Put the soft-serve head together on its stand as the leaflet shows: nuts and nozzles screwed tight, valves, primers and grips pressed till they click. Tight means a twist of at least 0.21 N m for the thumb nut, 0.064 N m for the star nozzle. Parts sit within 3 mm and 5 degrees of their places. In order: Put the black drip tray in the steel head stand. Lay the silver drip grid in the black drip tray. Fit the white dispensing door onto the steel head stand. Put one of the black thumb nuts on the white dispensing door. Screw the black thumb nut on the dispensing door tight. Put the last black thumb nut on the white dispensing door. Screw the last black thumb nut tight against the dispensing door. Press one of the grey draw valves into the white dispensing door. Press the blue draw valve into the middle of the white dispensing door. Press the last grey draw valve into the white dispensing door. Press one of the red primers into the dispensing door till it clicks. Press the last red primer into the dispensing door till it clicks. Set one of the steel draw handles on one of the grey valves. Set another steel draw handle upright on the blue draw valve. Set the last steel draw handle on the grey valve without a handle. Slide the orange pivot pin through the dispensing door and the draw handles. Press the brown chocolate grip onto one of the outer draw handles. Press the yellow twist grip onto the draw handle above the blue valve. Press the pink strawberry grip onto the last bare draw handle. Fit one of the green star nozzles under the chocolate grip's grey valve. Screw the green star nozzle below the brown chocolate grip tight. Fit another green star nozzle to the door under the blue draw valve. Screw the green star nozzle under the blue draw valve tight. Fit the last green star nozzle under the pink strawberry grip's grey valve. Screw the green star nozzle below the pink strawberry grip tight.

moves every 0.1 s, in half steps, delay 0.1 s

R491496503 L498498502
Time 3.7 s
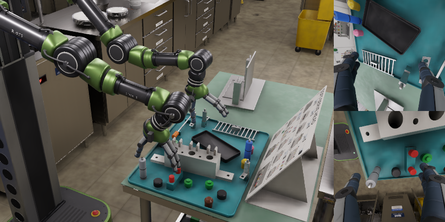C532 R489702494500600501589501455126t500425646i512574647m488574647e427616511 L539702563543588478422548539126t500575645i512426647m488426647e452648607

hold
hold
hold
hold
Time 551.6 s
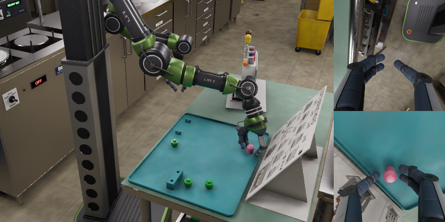C532 R578718531497600503445496583042t500470645i512529647m488529646e487637556 L513721661519598496404520520020t500519645i512482647m488482647e438641677

Rt500505500i500495500m500496500
Rt500505500i500495500m500496500
Rt500505500i500495500m500496500
Rt500505500i500495500m500496500
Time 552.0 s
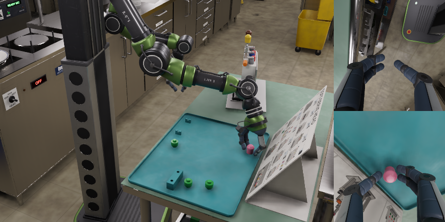C532 R578718531497600503445496583031t500476645i512523647m488525646e487637556 L513721661519598496404520520020t500519645i512482647m488482647e438641677

Rt500505500i500495500m500496500
Rt500505500i500495500m500496500
Rt500505500i500495500m500496500
Rt500501500i500499500m500496501
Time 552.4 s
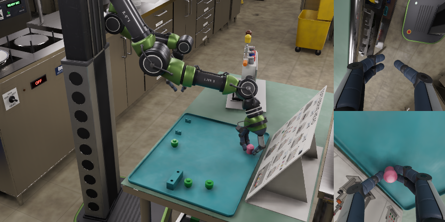C532 R578718531497600503445496583021t500482646i512518647m488520646e487637556 L513721661519598496404520520020t500519645i512482647m488482647e438641677

Rt500499500m500496501
Rm500496500
R498498500m500494500
R498490500m500494500
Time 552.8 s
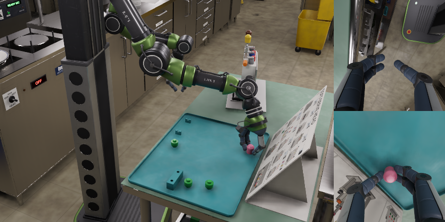C532 R578718531497600503445496583020t500481646i512518647m488516647e487637556 L513721661519598496404520520020t500519645i512482647m488482647e438641677

R498480500t500509497i500493498m500494498
R498464500t500517493i500488495m500490495
R498452500t500521490i500485494m500487493
R498460500t500515494i500488496m500489495
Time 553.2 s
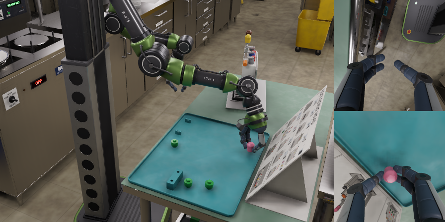C532 R578715531497600503445496583015t500483645i512516646m488514647e486638556 L513721661519598496404520520020t500519645i512482647m488482647e438641677

Rm500488495
hold
R498498502
hold
hold
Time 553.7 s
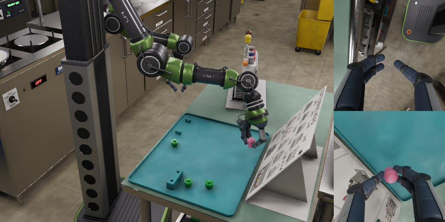C532 R578711531497600503445496583014t500484644i512517646m488514646e485638557 L513721661519598496404520520020t500519645i512482647m488482647e438641677

hold
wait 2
R500478510500498500500
R502458523
R505438550500494502500
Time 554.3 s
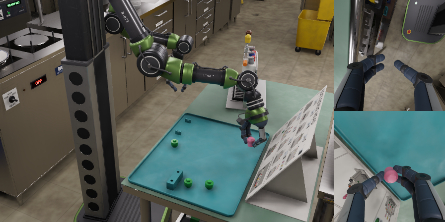C532 R578709531497600503444496583014t500484644i512517646m488514646e485639557 L513721661519598496404520520020t500519645i512482647m488482647e438641677

R507428574500490502500
R510420593500488502500
R508416603502486502500t500514495i500486495m500487495
R509416609501484504500t500516494i500484494m500486494
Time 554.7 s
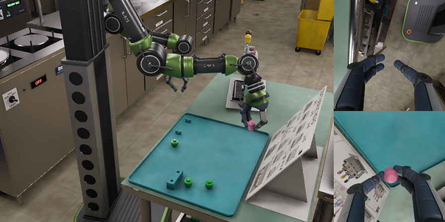C532 R579697544497600502440496580014t500484644i512517646m488514646e484639560 L513721661519598496404520520020t500519645i512482647m488482647e438641677

R510418614501484504500t500518492i500483493m500484493
R510420614501482504500t500519492i500482493m500483493
R509420611501482504500m500484493
R506422613501482504500t500517493i500484494m500485494
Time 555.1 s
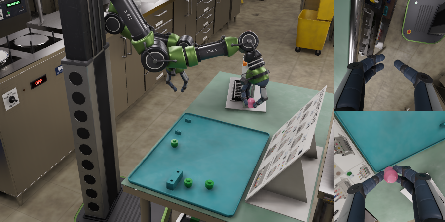C532 R581684563494600502432494573013t500484644i512516646m488513646e486638566 L513721661519598496404520520020t500519645i512482647m488482647e438641677

R506424615501482504500t500515494i500486494m500487495
R507428617501482504500t500514495i500487495m500488495
R509428618501480504500t500513495i500488495m500489495
R510428616501482504500
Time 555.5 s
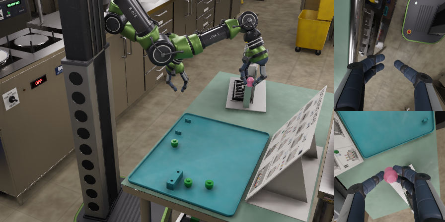C532 R582671583492600501425493566014t500484644i512516646m488513646e491635573 L513721661519598496404520520020t500519645i512482647m488482647e438641677

R510428614501482504500m500489496
R510428614501482504500
R510428616501482504500
R509432618500484502500
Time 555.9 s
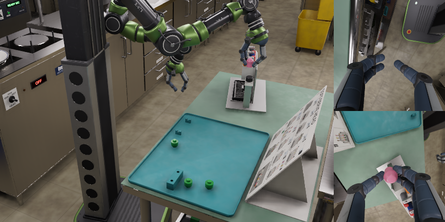C532 R584659603489599501418491557014t500484644i512516646m488514646e498629582 L513721661519598496404520520020t500519645i512482647m488482647e438641677

R511436618500484502500
R510442614500486502500
R509448607502488502500
R506466589502492502500
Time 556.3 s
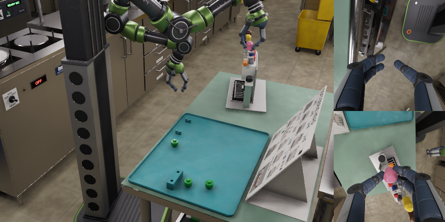C532 R586648623488599499414490549014t500484644i512516646m488514646e504620593 L513721661519598496404520520020t500519645i512482647m488482647e438641677

R504486568502494500500
R499498538
hold
hold
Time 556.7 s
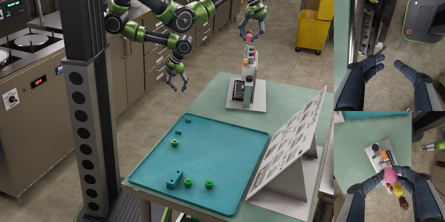C532 R587646634487599499412489546014t500484644i512516646m488514646e508613600 L513721661519598496404520520020t500519645i512482647m488482647e438641677

hold
R498498500500500500500
R498498500
hold
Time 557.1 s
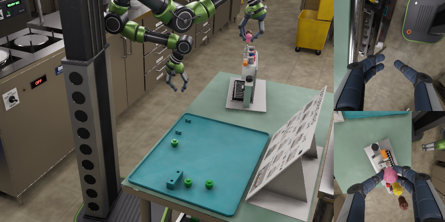C532 R587646634487599499412489546014t500484644i512516646m488514646e508613600 L513721661519598496404520520020t500519645i512482647m488482647e438641677

hold
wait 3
R497498495
hold
hold
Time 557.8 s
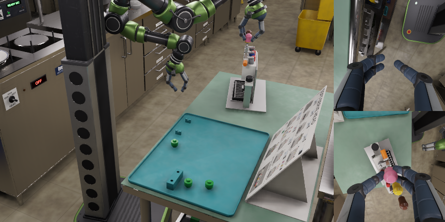C532 R587646634487599499412489546014t500484644i512516646m488514646e508613600 L513721661519598496404520520020t500519645i512482647m488482647e438641677

hold
R496500497
R494504497500500498500
R492508499
R492512499501502496500
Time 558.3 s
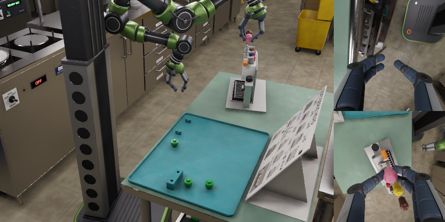C532 R587646634487599499412489546014t500484644i512516646m488514646e507613600 L513721661519598496404520520020t500519645i512482647m488482647e438641677

R492512501503502494500
R494514499
R494514499
R496514497
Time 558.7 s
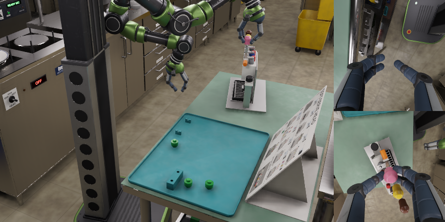C532 R586649634490599500412491547014t500484644i512516646m488514646e506616599 L513721661519598496404520520020t500519645i512482647m488482647e438641677

R496512497
R496512497
R496512499
R496512499
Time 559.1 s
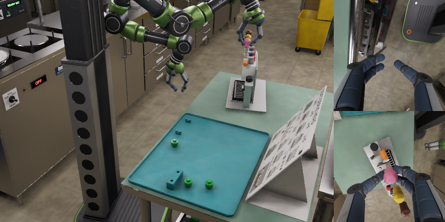C532 R586651634490599500412491547014t500484644i512516646m488514646e505617599 L513721661519598496404520520020t500519645i512482647m488482647e438641677

R498512500
R498514500
R496516499t500515495i500486495m500487495
R494520499t500517494i500484494m500485494
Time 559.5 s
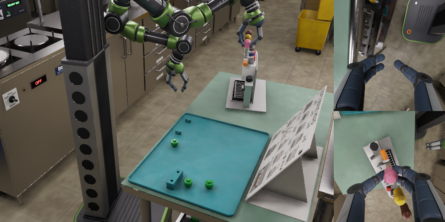C532 R587653634490600500412491547013t500484644i512516646m488513646e505617599 L513721661519598496404520520020t500519645i512482647m488482647e438641677

R498498498500500500500t500519492i500482493m500484493
R496498497
hold
R496500499
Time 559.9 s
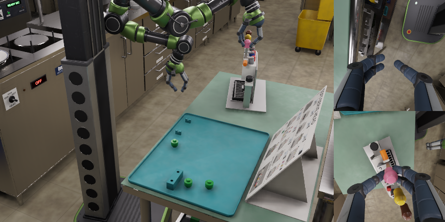C532 R587653634490600500412491547013t500484644i512515646m488513646e505617599 L513722661519598496404520520020t500519645i512482647m488482647e438641677

hold
hold
R494496499500500502500
R496492499
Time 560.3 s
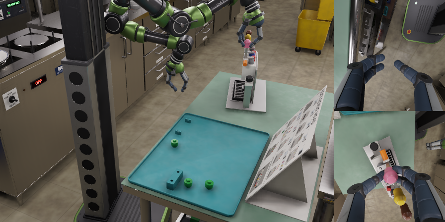C532 R587653634490600500412491547013t500484644i512515646m488513646e505617599 L513721661519598496404520520020t500519645i512482647m488482647e438641677

hold
hold
hold
R494494497
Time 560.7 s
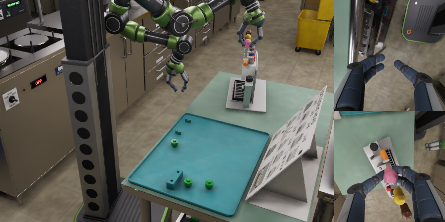C532 R587652634489599500412490547013t500484644i512515646m488513646e505616599 L513721661519598496404520520020t500519645i512482647m488482647e438641677

hold
hold
hold
R496498499
hold
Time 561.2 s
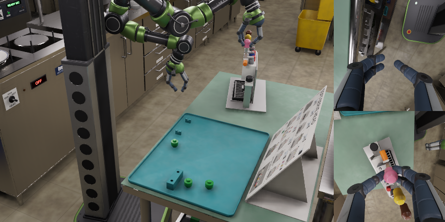C532 R587652634489599500412491547013t500484644i512515646m488513646e505617599 L513721661519598496404520520020t500519645i512482647m488482647e438641677

hold
hold
hold
hold
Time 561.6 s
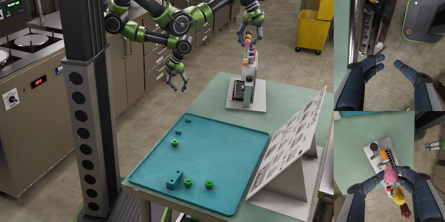C532 R586652634489599500412491547013t500484644i512515646m488513646e505617599 L513721661519598496404520520020t500519645i512482647m488482647e438641677

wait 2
Rt500517493m500485494
Rt500508497i500491497m500493497
Rt500499500i500500501m500501500
Rt500498500i500502500m500502500
Rt500498500i500503500m500503500
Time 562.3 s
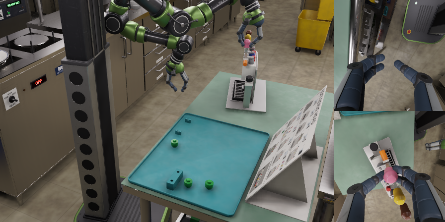C532 R586652634489599500412491547015t500483644i512516646m488514646e505617599 L513721661519598496404520520020t500519645i512482647m488482647e438641677

Rt500497500i500504500m500503500
Rt500493500i500507500m500509500
Rt500492500
Rt500494501
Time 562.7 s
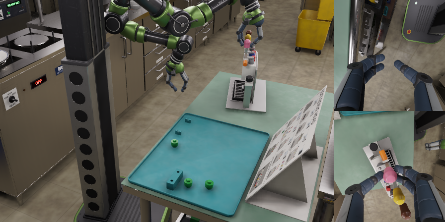C532 R586652634489599500412490547024t500479645i512520647m488518646e505616599 L513721661519598496404520520020t500519645i512482647m488482647e438641677

Rt500498501
Ri500501500
R498494498
R499488496
R499476496
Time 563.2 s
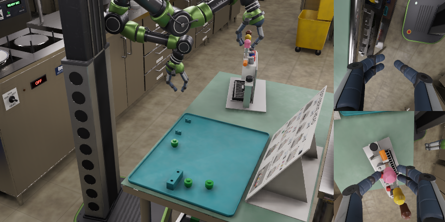C532 R586652634489599500412490547034t500474646i512525647m488525646e505616599 L513721661519598496404520520020t500519645i512482647m488482647e438641677

R498466498
R492458497
R485456493
R472462487
